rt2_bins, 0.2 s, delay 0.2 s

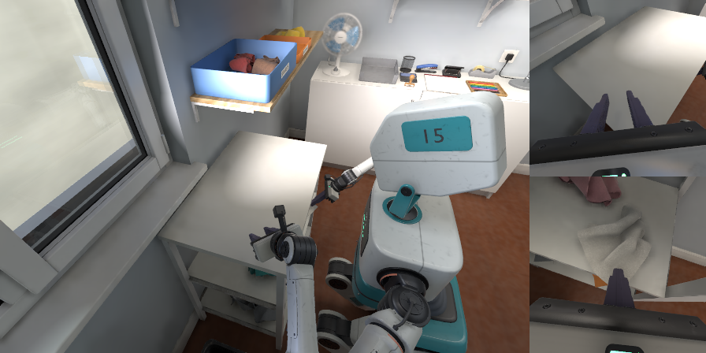R 360 -405 495, 60 13 -79, 22 -98 0, 0. L 446 133 880, 56 -49 -67, -66 -75 0, 40. Base. Camera 254 578 1545, 27 -70 -66, -94 -34 -2

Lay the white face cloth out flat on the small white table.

0 130 128 127 128 128 128 175 128 128 128 128 128 128 176 128 128 128
